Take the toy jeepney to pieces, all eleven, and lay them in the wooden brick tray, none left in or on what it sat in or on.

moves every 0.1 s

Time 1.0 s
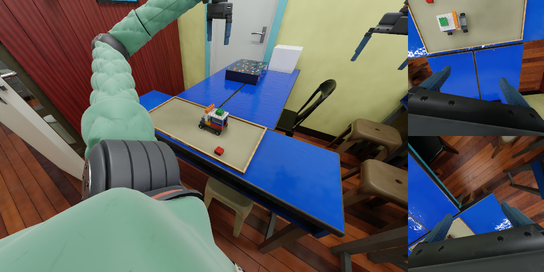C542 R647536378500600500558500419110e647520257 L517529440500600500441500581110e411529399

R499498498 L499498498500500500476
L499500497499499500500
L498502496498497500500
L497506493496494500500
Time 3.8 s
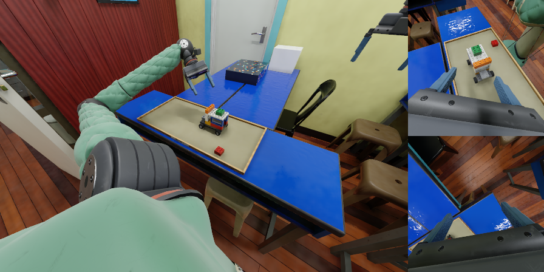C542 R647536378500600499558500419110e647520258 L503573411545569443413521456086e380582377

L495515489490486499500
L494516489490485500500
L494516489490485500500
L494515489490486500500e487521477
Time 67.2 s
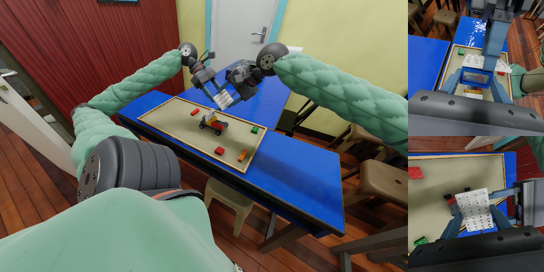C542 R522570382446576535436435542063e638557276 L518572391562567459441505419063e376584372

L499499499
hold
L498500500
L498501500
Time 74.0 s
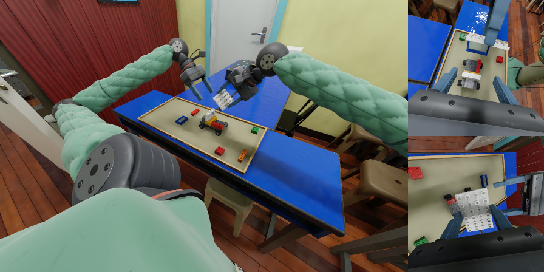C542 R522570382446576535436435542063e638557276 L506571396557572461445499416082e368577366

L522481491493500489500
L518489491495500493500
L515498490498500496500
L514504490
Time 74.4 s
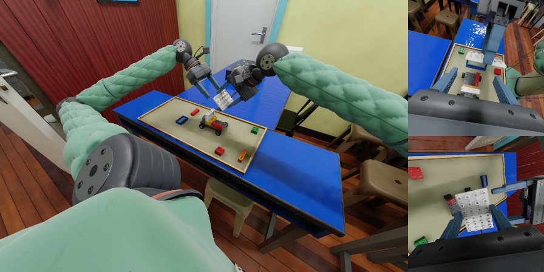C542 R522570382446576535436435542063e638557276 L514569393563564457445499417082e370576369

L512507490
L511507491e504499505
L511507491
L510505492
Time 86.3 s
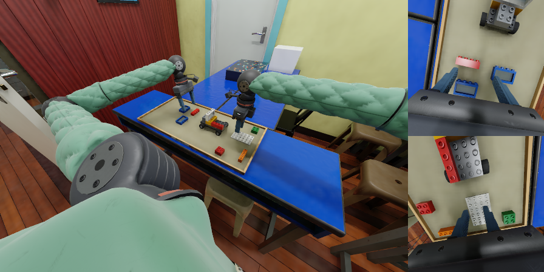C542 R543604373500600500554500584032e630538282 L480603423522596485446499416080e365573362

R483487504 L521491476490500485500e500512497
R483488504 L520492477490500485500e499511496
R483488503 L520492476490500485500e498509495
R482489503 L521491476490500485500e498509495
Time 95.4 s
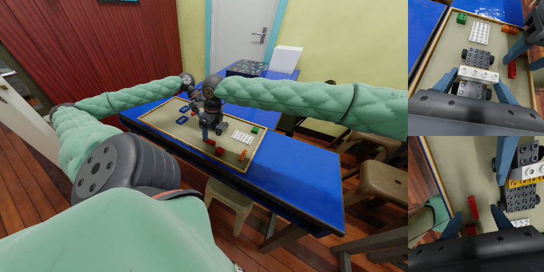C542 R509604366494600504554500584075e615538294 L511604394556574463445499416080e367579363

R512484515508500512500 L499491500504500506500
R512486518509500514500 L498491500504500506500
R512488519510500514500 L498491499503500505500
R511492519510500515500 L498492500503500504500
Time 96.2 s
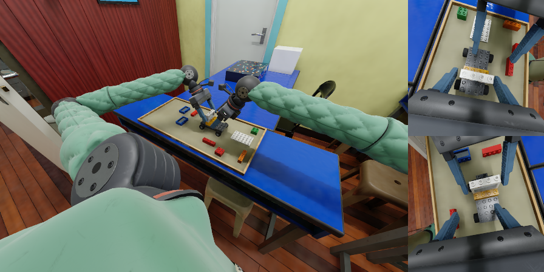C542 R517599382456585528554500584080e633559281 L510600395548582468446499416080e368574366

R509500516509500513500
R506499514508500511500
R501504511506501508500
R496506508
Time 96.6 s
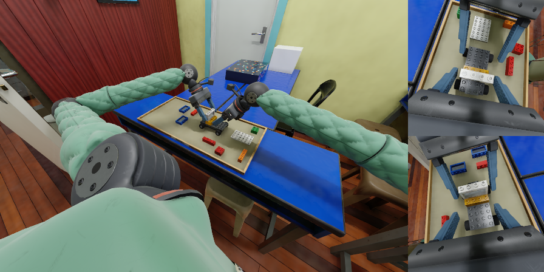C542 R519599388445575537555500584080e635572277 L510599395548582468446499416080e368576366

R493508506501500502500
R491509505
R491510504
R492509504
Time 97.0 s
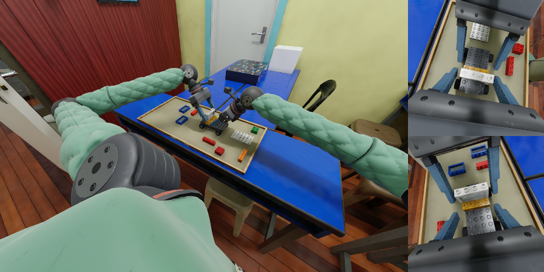C542 R516604390444574536555500584080e633576279 L510599395548582468446499416080e368576366

R492509504
R492509504
R493508503
R495505502
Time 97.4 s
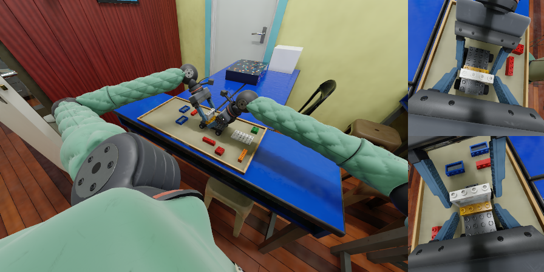C542 R513608392444574536555500584080e630578281 L510599395548582468446499416080e368575366

R497502501
hold
R499499499
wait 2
R500498499500500500460 L500499499500500500460
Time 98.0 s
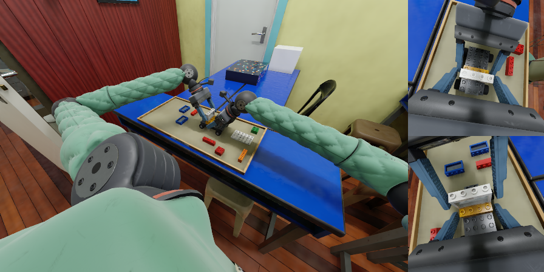C542 R512609393444574537555500584080e629579281 L510599395548582468446499416080e368575366

R501497500500500500460 L500499499500500500460
R501497500500500500460 L500498498500500500460
R500498499501500500460 L500498498500500500490
R500499499501500500490 L500498498500500500490
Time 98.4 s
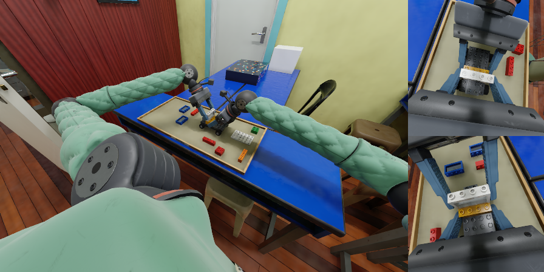C542 R513608393444574537555500584063e629579281 L510599395548582468446499416063e368575366

R500499499500500500490 L500498499500500500490
R499499499500500500490
L499498499
hold
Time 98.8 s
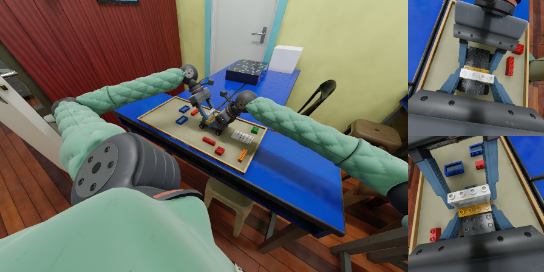C542 R513608393444574537555500584063e629579281 L510600395548582468446499416063e368575366

hold
hold
R500498499 L500497498
L500496498
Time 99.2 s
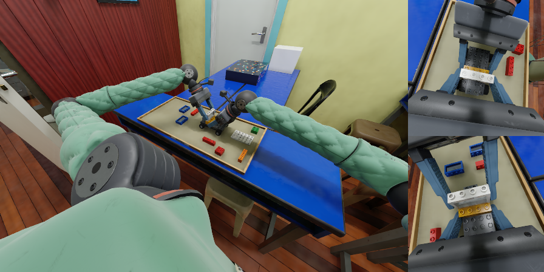C542 R512608393444574536555500584063e629579281 L510599395548582468446499416063e368575366

L500495499
L500494499
R500500499 L500493499
L500492499
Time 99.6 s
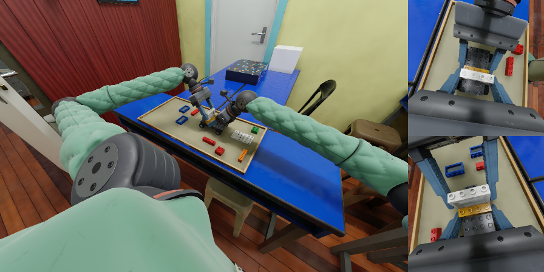C542 R513608393443574537555500584063e630579281 L510599395548582468446499416063e369575367

L499492499
L499492499
L499494499
L500494499
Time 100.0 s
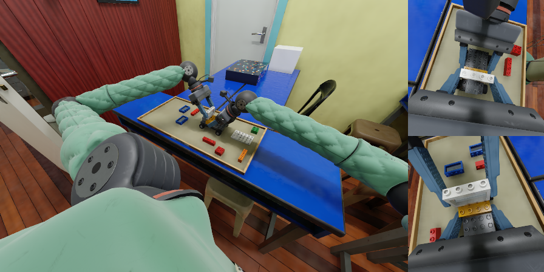C542 R513608393444574537555500584063e629579281 L510596395548582468446499416063e369575367

L500495498
L500496498
hold
hold
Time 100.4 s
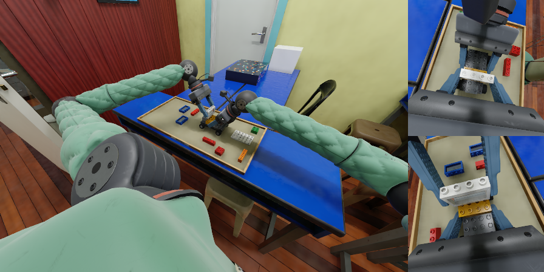C542 R513608393444574536555500584063e629579281 L510595395548582468446499416063e369575367

hold
hold
hold
hold
L496498498
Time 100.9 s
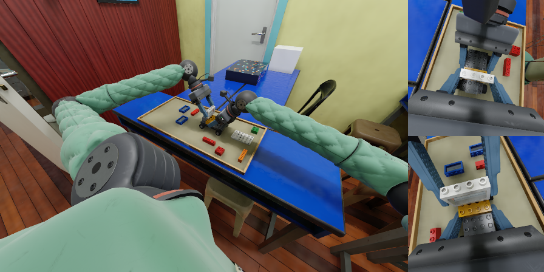C542 R513608393444574536555500584063e629579281 L510595395548582468446499416063e369575367

L491497497e497506495
L485497496e494509490
L479497495e489510484
L475496494e489510482
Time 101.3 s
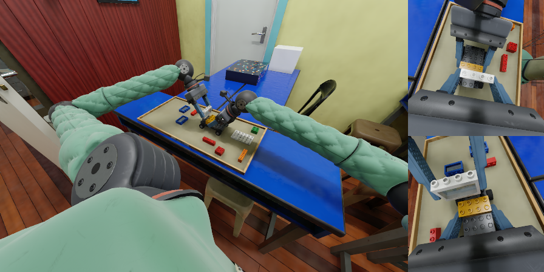C542 R513608393444574537555500584063e629579281 L504595394548582468446499416063e365578362

L472496493e486511478
L472497493e487510478
L473500493e488510478
L475504493e490510479
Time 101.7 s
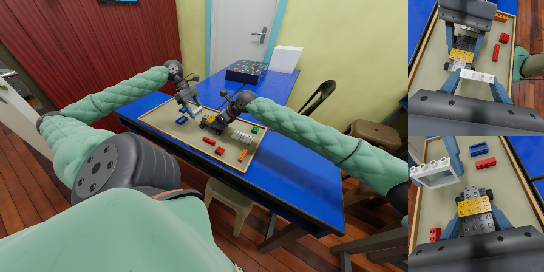C542 R513608393444574537555500584063e629579281 L493594391548582468446499416063e360584352

L477509492e489510478
L477513490e489509476
L478514490e490509476
L479515490e490507476
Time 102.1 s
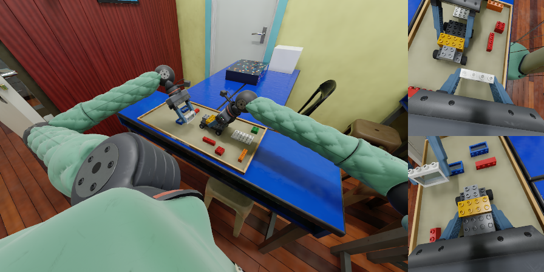C542 R513608393444574537555500584063e630579281 L484600388548582468446499416063e354588341

L480515491e491507477
L484513493e493506482
L488511495e496504487
L493509497e498503493
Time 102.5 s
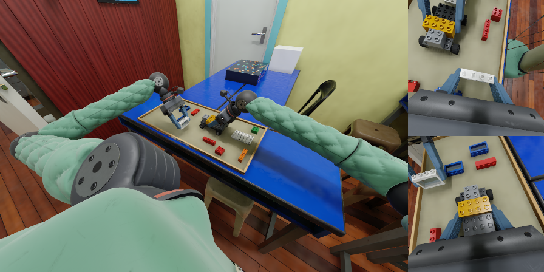C542 R513608393444574536555500584063e630579282 L477606386548582468446499416063e351591331

L497507498
L499507498
L500506498
L500506499
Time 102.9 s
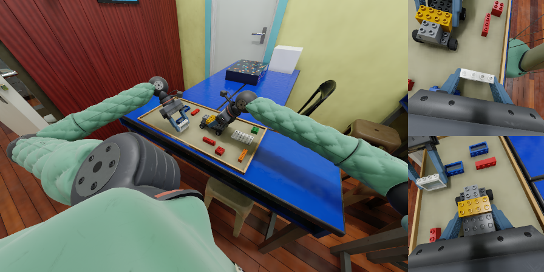C542 R513608393444574537555500584063e630579282 L476610385548582468446499416063e350591330

L500505499
L500503499
L500501499
L500500499
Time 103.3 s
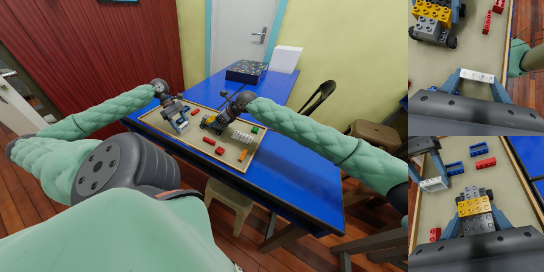C542 R513608393444574537555500584063e630579282 L476612385548582468446499416063e350591329

hold
hold
hold
L500498499500500500517
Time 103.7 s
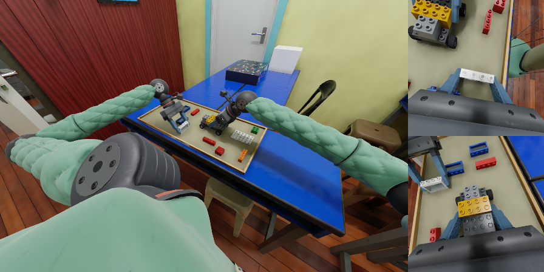C542 R513608393444574536555500584063e630579282 L476612385548582468446499416063e350591329

hold
hold
hold
hold
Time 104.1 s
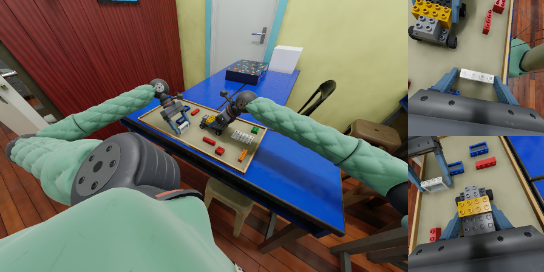C542 R513608393444574537555500584063e630579282 L476612385548582468446499416080e350591329

hold
hold
hold
hold
hold
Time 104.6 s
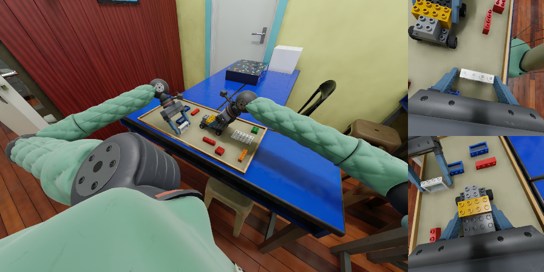C542 R513608393444574536555500584063e630579282 L476612385548582468446499416080e350591329

L499496499e502503503
L499492499e502502504
L499487498e503501505
L500482498
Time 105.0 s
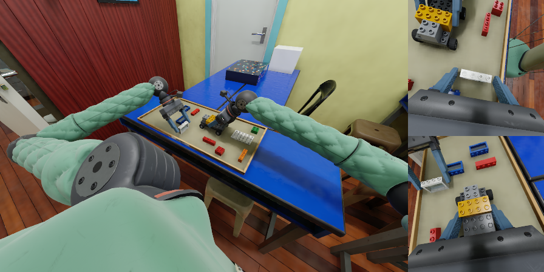C542 R513608393444574536555500584063e630579282 L476609385548582468446499416080e351592330

L500478499
L501478499e503496510
L503478500501500501500e504495513
L506481502502500502500e507494518
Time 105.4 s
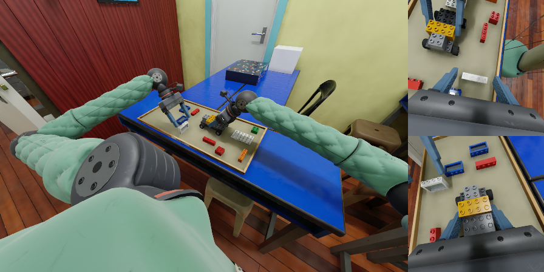C542 R513608393444574537555500584063e630579282 L477600386547582469446499416080e351590333

L513484505503501504500e508488526
L519487507503500505468e512484533
L522489509504500506500e515482537
L522492510505500506500
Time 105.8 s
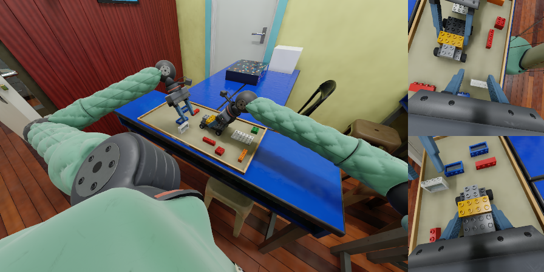C542 R513609393444574537555500584063e629579281 L483596389542586472446499416052e355585344

L522495510505500506500
L521498509504500506500
L520499509504500507500e519482533
L520500510505500507500e518483531
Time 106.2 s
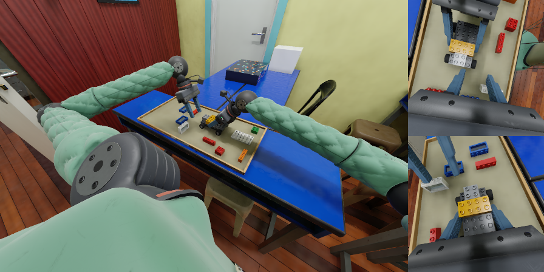C542 R513608393444574537555500584063e629579281 L492596393533592477445499416048e362576358

L520500510505500506500e521485530
L520500509504500506500
L518500509504500505500
L515502507504500505500
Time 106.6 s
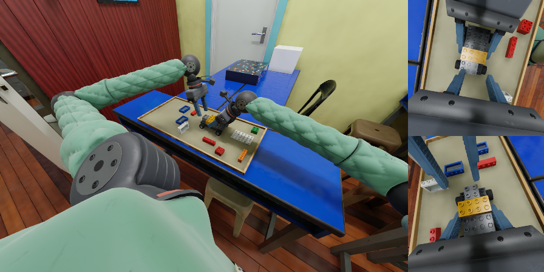C542 R513609393444574536555500584063e629579281 L501597398524596483446499416048e370570369

L510503504503500503500
L507505501502500502500
L503506499
L502507498
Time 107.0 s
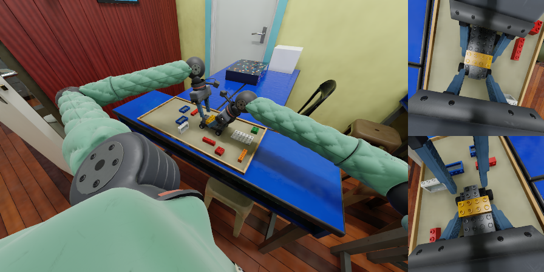C542 R513609393444574537555500584063e629579281 L504600399521597485446499416048e373567373

L502507498
L502507498
L501507498
L501506498
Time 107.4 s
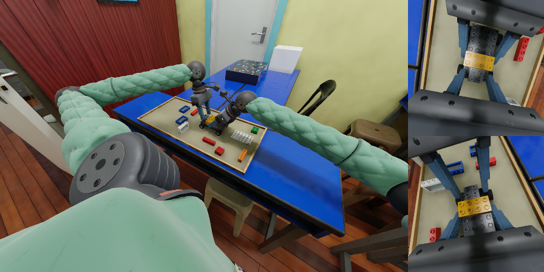C542 R513609393444574536555500584063e629579281 L504603399521597485446499416048e372567373

L501504498
L501502498
L500500499
hold
hold
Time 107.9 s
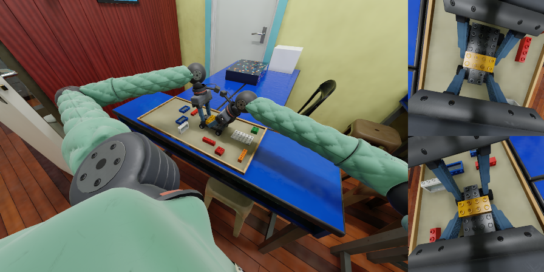C542 R513609393444574536555500584063e629579281 L505605399521597485446499416048e372567373

hold
hold
hold
hold
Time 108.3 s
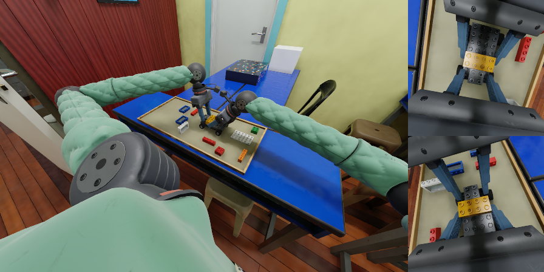C542 R513609393444574537555500584063e629579281 L505605399521597485446499416048e372567373

hold
hold
L500498498500500500460
L500498498500500500460
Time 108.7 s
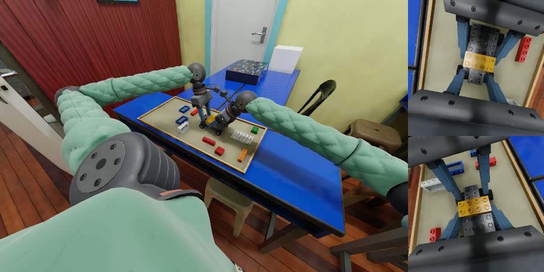C542 R513609393444574536555500584063e629579281 L505605398521597485446499416048e372567373

L500498499500500500460
L500499499500500500460
L500499499500500500469
hold
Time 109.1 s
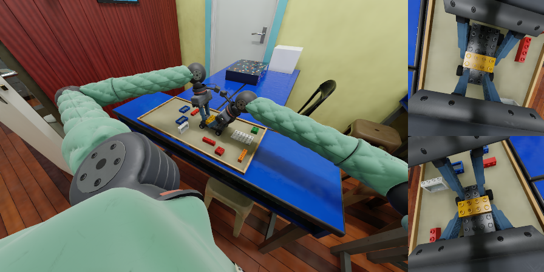C542 R513609393444574536555500584063e629579281 L505605398521597485446499416030e373567373

hold
hold
L499498499e503503502
L499497499
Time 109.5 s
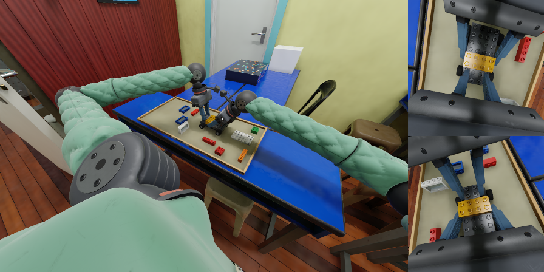C542 R512608393444574537555500584063e629579281 L505604399521597485446499416030e373567373

L499496499
L500494498
L500493498
L500493499
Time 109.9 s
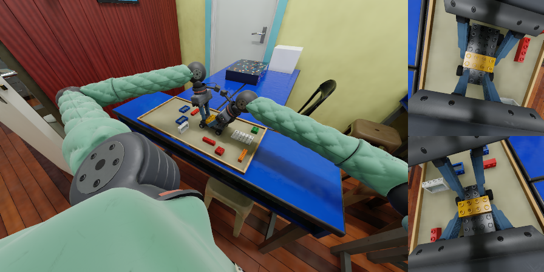C542 R512608393443573537554500584063e629579281 L505604398521597485446499416030e373567373

L499492499
L499492500
L499491500
L498493500
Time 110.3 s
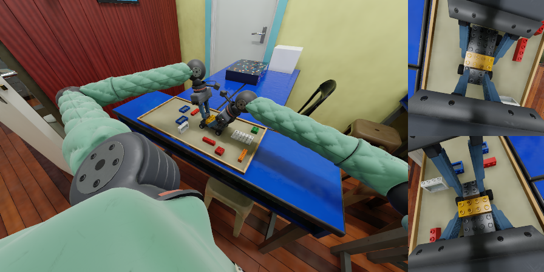C542 R513608393444574536555500584063e629579281 L504601399521597485446499416030e373567373

L499495499
hold
L500497499
hold
hold
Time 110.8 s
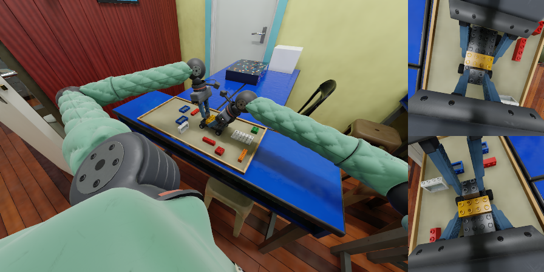C542 R513608393444574536555500584063e629579281 L504601399521597485446499416030e373567373

hold
hold
hold
L499498501
L499498505
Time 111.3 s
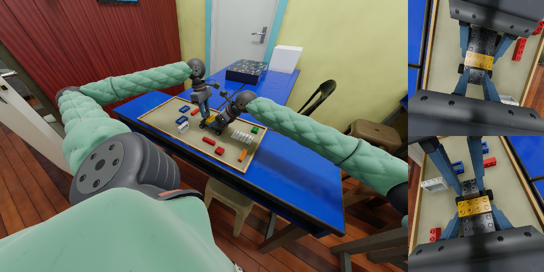C542 R513608393444574537555500584063e629579281 L504601399521597485446499416030e373567373

L499498512
L498498517
L497498520
L496498522e505500505
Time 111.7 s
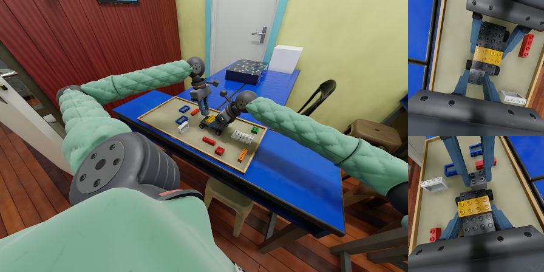C542 R513608393444574537555500584063e629579281 L503600406521597485445499416030e374566374

L496499523
L497501522
L499504520
L500507518
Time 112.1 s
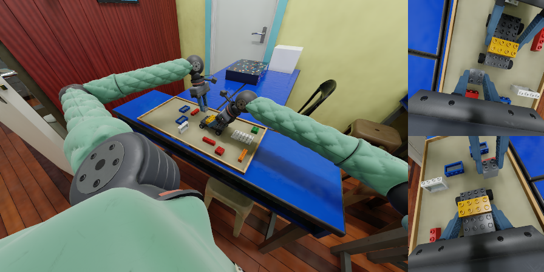C542 R513608393444574537555500584063e629579281 L502601415521596485446499416030e375566375

L500510516
L500511513
L500510510
L500508505
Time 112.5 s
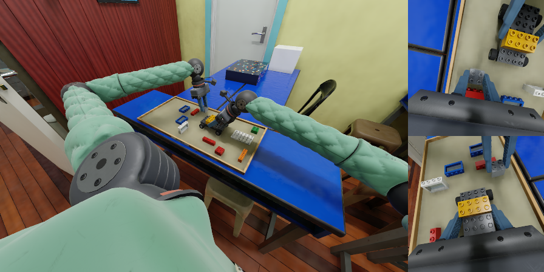C542 R513608393444574537555500584063e629579281 L502607422521597485445499416030e376564377

L500507501
L500508499
L500508499
L499507499e501502501
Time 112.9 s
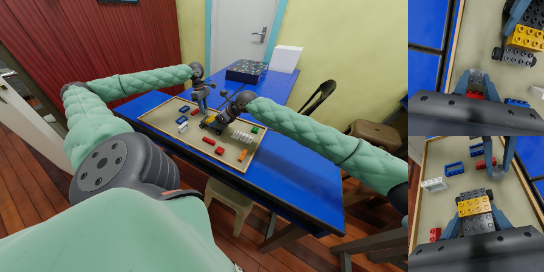C542 R513608393444574537555500584063e629579281 L502611422521597485446499416030e376564377

L500504499
L500501499
L500500498
hold
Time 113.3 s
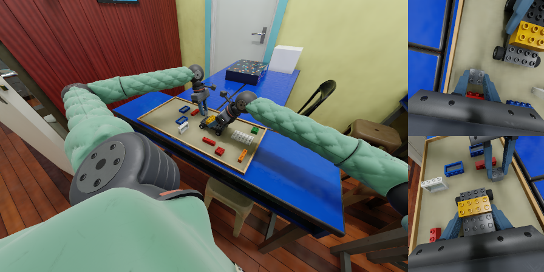C542 R513609393444574537555500584063e629579281 L502613422521597485446499416030e376565377

hold
hold
R499498499500500499514 L500498499500500500518
R500498499500500499511
